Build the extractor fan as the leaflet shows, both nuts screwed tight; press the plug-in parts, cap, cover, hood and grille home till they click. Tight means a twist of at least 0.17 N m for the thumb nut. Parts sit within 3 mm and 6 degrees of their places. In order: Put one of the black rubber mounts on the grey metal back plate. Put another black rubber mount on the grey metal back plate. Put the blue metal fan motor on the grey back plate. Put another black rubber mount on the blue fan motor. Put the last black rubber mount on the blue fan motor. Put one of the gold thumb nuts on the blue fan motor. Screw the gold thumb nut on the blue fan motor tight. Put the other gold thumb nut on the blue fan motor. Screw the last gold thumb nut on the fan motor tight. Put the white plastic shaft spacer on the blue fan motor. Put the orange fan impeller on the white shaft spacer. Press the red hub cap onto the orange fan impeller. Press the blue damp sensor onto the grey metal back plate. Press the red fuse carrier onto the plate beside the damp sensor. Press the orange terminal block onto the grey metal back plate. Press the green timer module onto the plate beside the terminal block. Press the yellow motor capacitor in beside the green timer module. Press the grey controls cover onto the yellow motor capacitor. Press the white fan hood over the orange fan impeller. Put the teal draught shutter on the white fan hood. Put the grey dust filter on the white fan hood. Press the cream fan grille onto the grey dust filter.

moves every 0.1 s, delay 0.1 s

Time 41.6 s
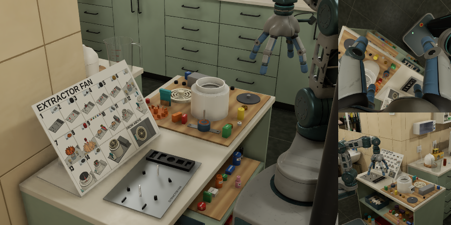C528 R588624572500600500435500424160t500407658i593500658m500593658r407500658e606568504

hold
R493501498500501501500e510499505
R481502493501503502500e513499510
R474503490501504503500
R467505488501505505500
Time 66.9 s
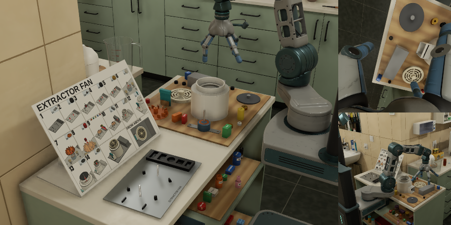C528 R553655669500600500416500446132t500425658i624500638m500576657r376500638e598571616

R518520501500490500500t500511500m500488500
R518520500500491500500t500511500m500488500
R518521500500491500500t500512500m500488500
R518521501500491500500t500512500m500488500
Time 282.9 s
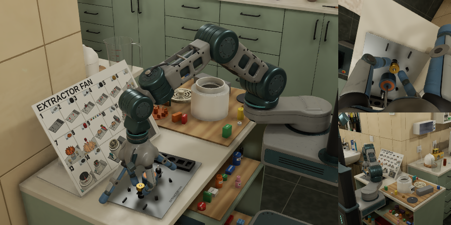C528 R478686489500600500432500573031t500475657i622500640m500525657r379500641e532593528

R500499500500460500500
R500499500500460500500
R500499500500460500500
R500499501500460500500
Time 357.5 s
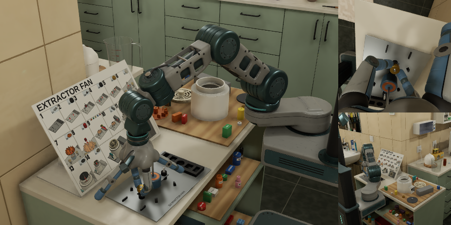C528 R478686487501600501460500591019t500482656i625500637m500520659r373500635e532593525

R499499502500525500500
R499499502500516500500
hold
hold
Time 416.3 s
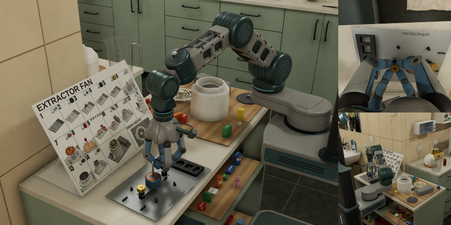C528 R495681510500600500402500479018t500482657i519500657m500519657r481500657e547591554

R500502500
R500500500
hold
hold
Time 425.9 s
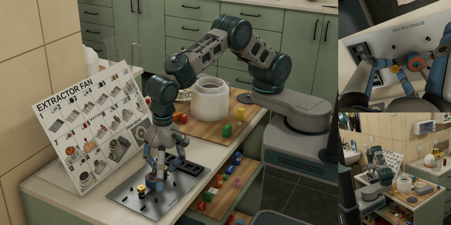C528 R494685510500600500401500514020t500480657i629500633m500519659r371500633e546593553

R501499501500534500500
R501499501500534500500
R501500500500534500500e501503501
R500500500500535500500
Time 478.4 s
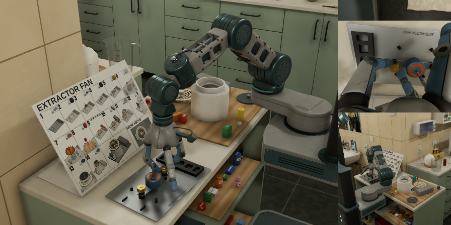C528 R494685510499600500402499480020t500480657i625500637m500519659r372500634e546593553

R501500500500535500500e500502500
R501500500500535500500
R501500500500535500500
R500500500500535500500
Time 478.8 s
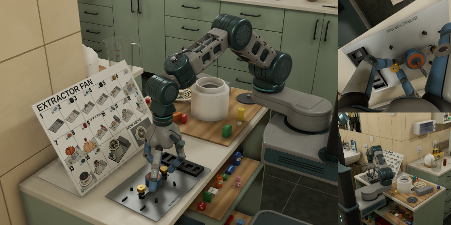C528 R494685510500600500405500530020t500480657i625500637m500519659r372500634e546593553

R500499500500535500500
R500499500500535500500
R500500500500535500500
R501500500499534500500e501502502
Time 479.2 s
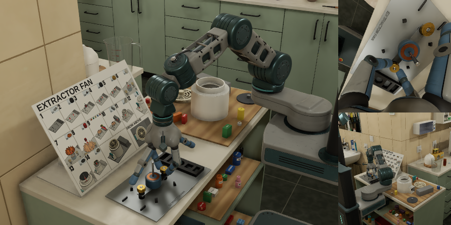C528 R494685510500600501433499574020t500480657i625500637m500519659r372500634e546592553

R500499500499534500500
R500499500500534500500
R500500500500532500500
R500500500500520500500
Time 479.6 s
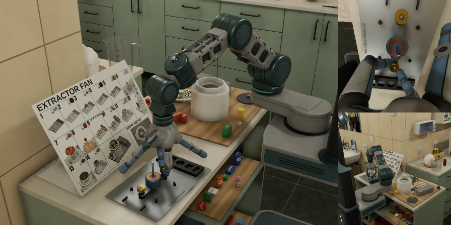C528 R494685510500600500478500598020t500480657i625500637m500519659r372500634e546592553

R500500500500507500500
hold
hold
Rt500501500m500495498
R500499500499497500500t500501500m500501500
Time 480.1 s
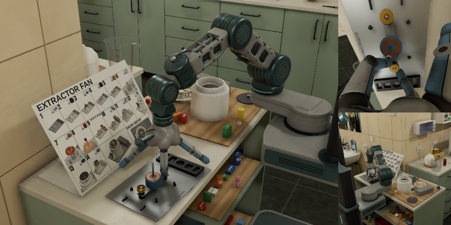C528 R494685510500600500496500600020t500479657i625500637m500518659r372500634e546592553

R500499500499480500500t500498500m500502500
R500500500500462500500t500496500m500504500
R500500500501453500500t500492500m500509499r501500501
R500500500500452500500t500495500i499500501m500507499r503500503e500504501
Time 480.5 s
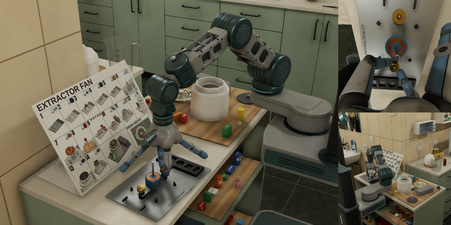C528 R494685510500600500467500595025t500477658i625500637m500521659r372500634e546592553

R500500500500452500500t500499500m500504499r503500503
R500500501500452500500t500502500m500500499r503500503
R500501499500451500500
R500500500500451500500
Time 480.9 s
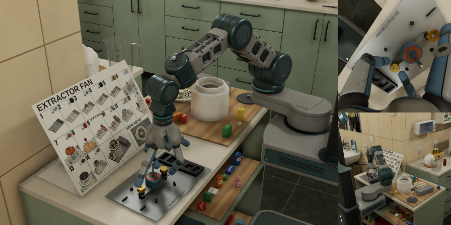C528 R494685510500600500413500549035t500473658i624500638m500527658r374500636e546593553

R500499501500452500500
R500500500500455500500
R500500500500472500500
hold
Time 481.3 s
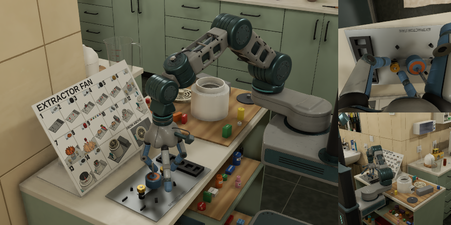C528 R494685510500600500402500480033t500474658i624500638m500526657r376500638e546592553

R500500500501499500500
hold
hold
Rt500506500i501500499m500494501r497500497
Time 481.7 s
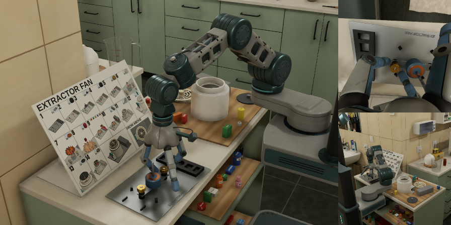C528 R494685510500600500404500471033t500474658i624500638m500526657r376500638e546593553

hold
Rm500494500
Rm500491498
Rt500502499m500490497
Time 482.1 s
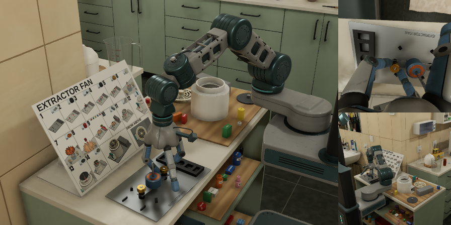C528 R494685510500600500404500472023t500479658i625500637m500521658r373500635e546593553

Rt500503499m500490497
Rt500504498m500490496
hold
Rt500505497
Rt500506497
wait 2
R501499500500514500500e502503502
R501499500500529500500
R501500500500535500500
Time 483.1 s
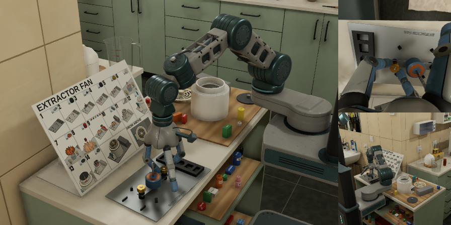C528 R494685510500600500402500480020t500480657i625500637m500519658r373500635e546593553

R500500500499535500500
R500499500499534500500
R500499500500534500500
R501500500500535500500
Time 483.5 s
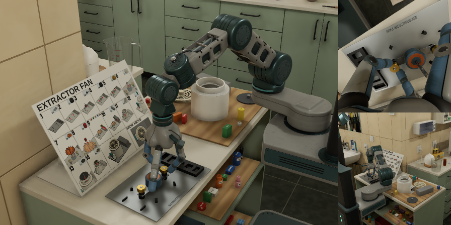C528 R494685510500600500405500531020t500480657i625500637m500519659r373500635e546593553

R501500500500535500500
R501499500500534500500
R500500500500534500500
R500500500500534500500e501502501
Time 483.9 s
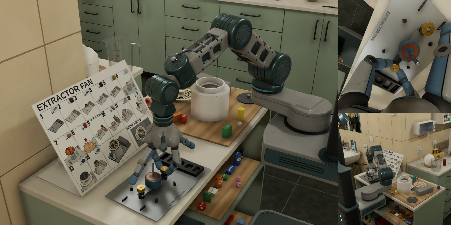C528 R494685510500600500433500574020t500480657i625500637m500519659r373500635e546592553

R500499500500534500500
R500499500500534500500
R500499500499532500500
R500499500499520500500
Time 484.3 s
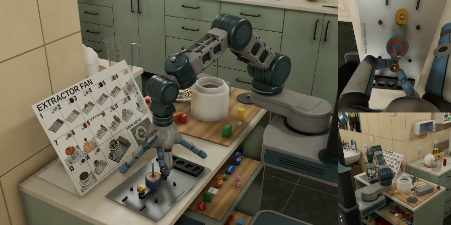C528 R494685510500600501478499598020t500480657i625500637m500519658r373500635e546592553

R500500500500507500500
R500500500
hold
Rt500500501m500493497
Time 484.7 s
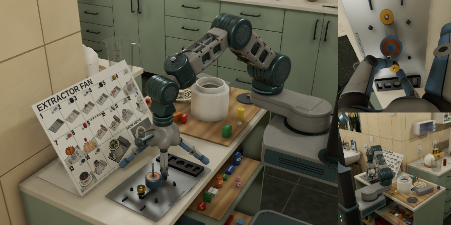C528 R494685510500600500496500600020t500480657i625500637m500519658r373500635e546592553

Rt500500501m500498499
R500499500500497500500t500499500m500501500
R500500500500480500500t500498499m500504500
R500500500500462500500t500496499m500505500
R500500500500453500500t500494499m500508499r501500501
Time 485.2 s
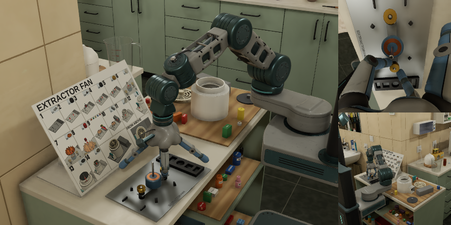C528 R494685510500600500484500599024t500478658i625500637m500521659r373500635e546592553

R500500500500452500500t500497500i499500501m500505499r502500502e500503501
R500500500500452500500m500502499
R501500501500452500500r502500502
R500501500500451500500
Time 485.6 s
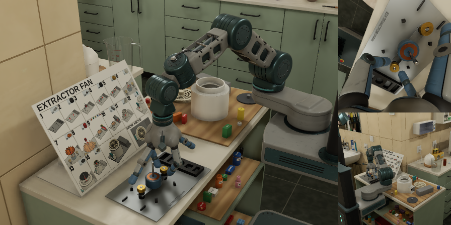C528 R494685510500600500423500564034t500473657i625500637m500527658r374500636e546593553

R500499500500451500500
R500499500500452500500r501500501e501503501
R500500500500456500500
R500500500500472500500
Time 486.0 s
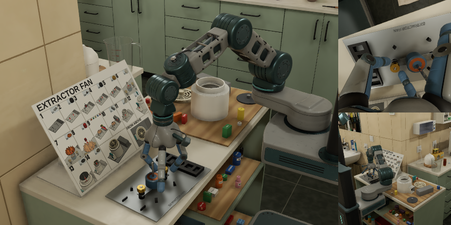C528 R494685510500600500400500497034t500474657i624500638m500526658r375500638e546593553

hold
hold
hold
R500500501500500500500t500506500i501500499m500494500r496500496
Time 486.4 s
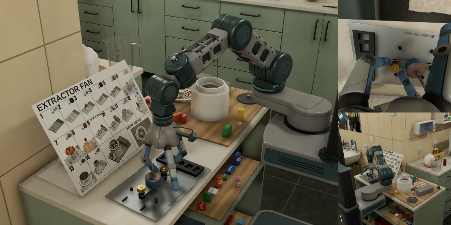C528 R494685510500600500404500472034t500474657i624500638m500526658r376500638e546593554

hold
Rt500505500m500494500
Rm500493499r498500498
Rm500493499
Rt500502500m500493499
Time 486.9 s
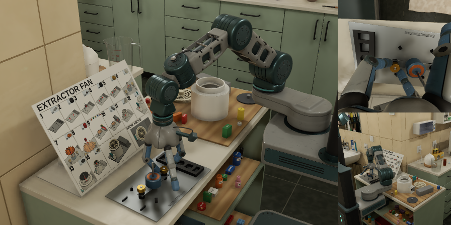C528 R494685510500600500404500472022t500479658i625500637m500520658r372500634e546593554

R501500500m500492499r499500499
Rt500503500m500491498
Rt500504499
Rt500505498m500492497
Rt500505497
hold
R501501500500502500500
R501501500500514500500
R501500500500528499500
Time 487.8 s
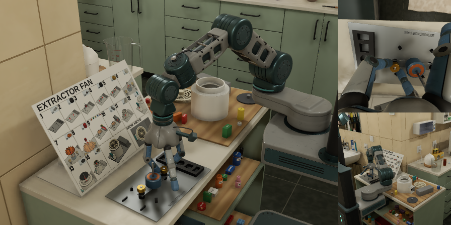C528 R494685510499600500403499476020t500480657i625500637m500520660r371500633e546593554

R500500500500534499500
R500501500500535500500
R500500500500534500500
R500500500500534500500
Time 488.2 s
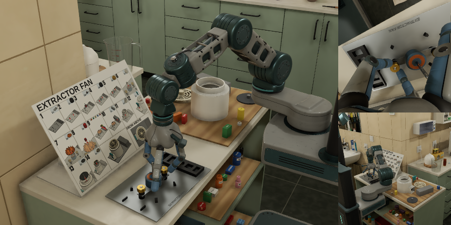C528 R494685511500600500403500525021t500480657i625500637m500520660r371500633e546592553

R500500500500534500500e500503500
R500500500500535500500
R500500500500535500500
R500500500500534500500
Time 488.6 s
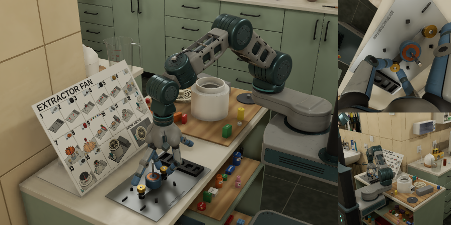C528 R494685511500600500428500570020t500480657i625500637m500519660r371500633e546593553

R500500500499534500500
R500500500499534500500
R500500500500535500500
R499500500500532500500t500501500
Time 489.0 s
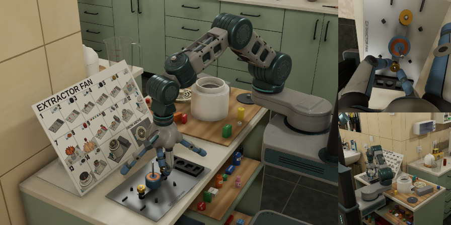C528 R495685510500600500472500596020t500480657i625500637m500519660r371500633e546592553

R499500500500520500500
hold
Rt500503499
Rt500504498
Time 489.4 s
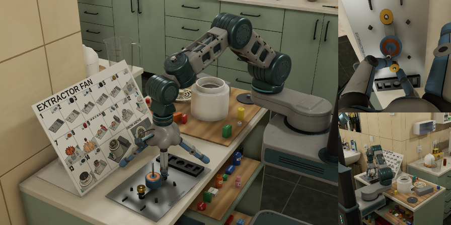C528 R494685511500600500496500600021t500479658i625500637m500519660r371500633e546592553

Rm500495498
Rt500501499m500498499
R500500500500497500500t500498500m500501500
R500500500500480500500t500496501m500503500
R500500500500462500500t500495500m500505499e502503502
R500500500500453500500t500494500m500510498r502500502
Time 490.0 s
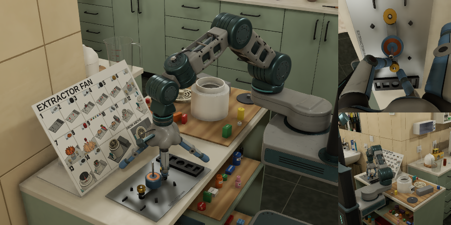C528 R494685510500600500484500599025t500477658i625500637m500521660r371500633e546592553

R501500501500452500500t500498499i499500501m500506498r503500503
R501500500500452499500m500502499r503500503
R500500500500451500500t500502500r503500503
R500500500500451500500t500501500r502500502
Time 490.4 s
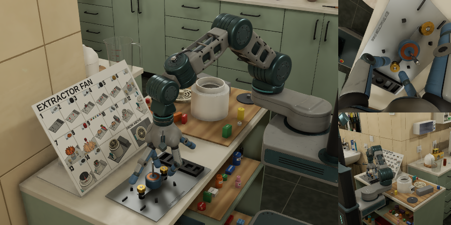C528 R495685510500600500423500564036t500473658i625500637m500527658r374500636e546592553

R500500500500452500500
R499500500500452500500e500504501
R499500500500455500500
R501500500500472500500
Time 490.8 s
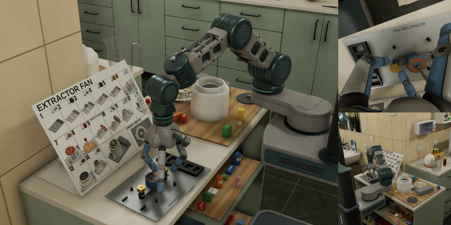C528 R494685510500600500400500497034t500474658i624500638m500527658r375500638e546593554

hold
R500500500
hold
R500500501500500500500t500506500i501500499m500494501r498500497
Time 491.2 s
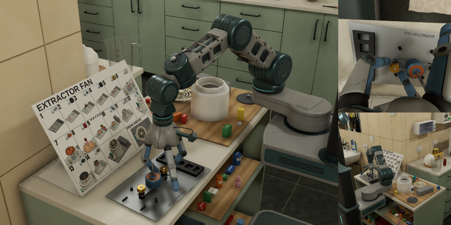C528 R494685510500600500404500472034t500474658i624500638m500526658r375500638e546593554

Rm500494500
Rm500493500r500500499
Rm500491498
Rm500491498
Rt500501500m500490497
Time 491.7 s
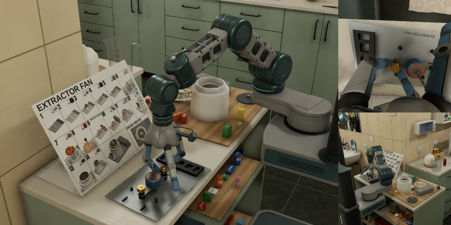C528 R494685510500600500404500472022t500479658i625500637m500520659r378500639e546593554

R501500500t500502499
R501500500t500503499
Rm500491496
Rt500504498
Rt500505498
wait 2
R501500500500514500500
R501500500500529500500
R501500500500535500500
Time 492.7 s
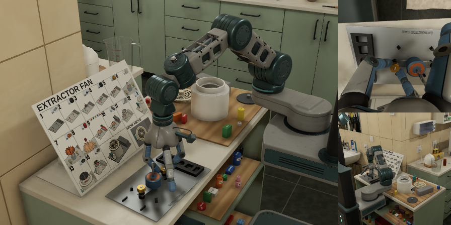C528 R494685510500600500401500486020t500480657i625500637m500519659r378500639e546593554

R500500500500535500500
R500499500500534500500
R501499500500534499500
R500500500500534500500t500500499e501503501
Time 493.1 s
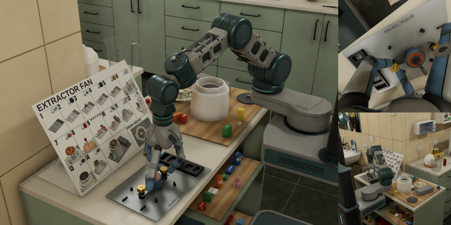C528 R494685510500600500407500537020t500480658i625500637m500519659r378500639e546592553

R500500500500534500500
R501499500500535500500
R500500499500535500500t500503499
R500500499500534500500t500505500
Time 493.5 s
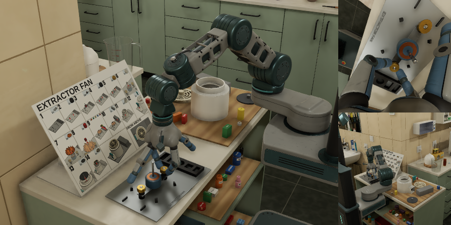C528 R494685511500600500438500578021t500478657i625500637m500518659r378500639e546593553

R501499500500534500500t500506500
R500500500500534500500
R500500500500532500500
R500500500500520500500t500501497
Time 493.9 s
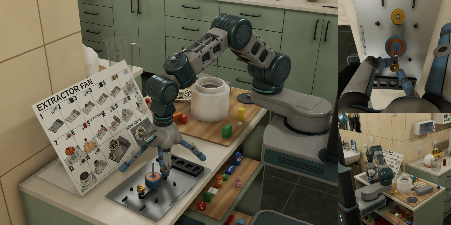C528 R494685510500600500484500599020t500480659i625500637m500519659r378500639e546592553

R500500500500507500500t500501496
Rt500501496
Rt500504496
Rt500504498m500494498r498500498
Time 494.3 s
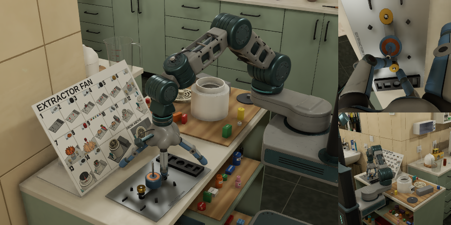C528 R494685511500600500496500600021t500478656i625500637m500518658r378500639e545592553

Rt500501500m500498499r499500499
R500500500500497500500t500498501m500501500r499500500
R500500500499480500500t500496501m500503500r499500500
R500500500499462500500t500494501m500505500r501500500
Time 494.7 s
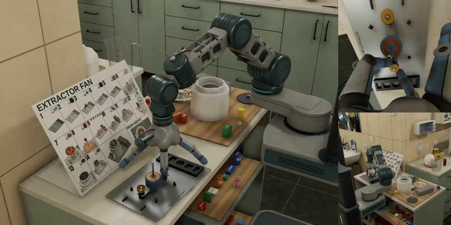C528 R494685510500600500490500600024t500477656i625500637m500520659r377500639e545592553

R500500500500453500500t500496501m500508499r501500500e501503501
R500500500500452500500t500500501i499500501m500506499r499500499
R500500500500452500500m500503499r500500501
R500500501500452500500m500500499
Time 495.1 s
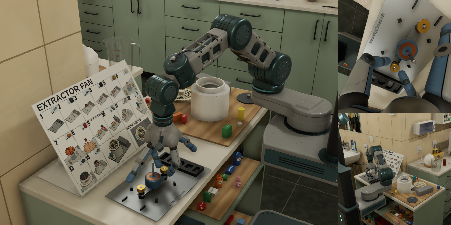C528 R494685510500600500429500571035t500473658i625500637m500527658r377500639e546593553

R500500500500452500500r499500500
R500500501500452500500
R500500500500451500500e501503501
R500500500500455500500
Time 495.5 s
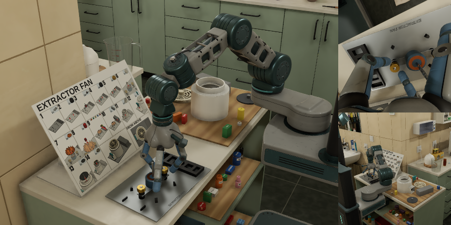C528 R494685510500600500400500506033t500474658i624500638m500526657r376500638e546592553

R501500500500472500500
hold
R500500500
hold
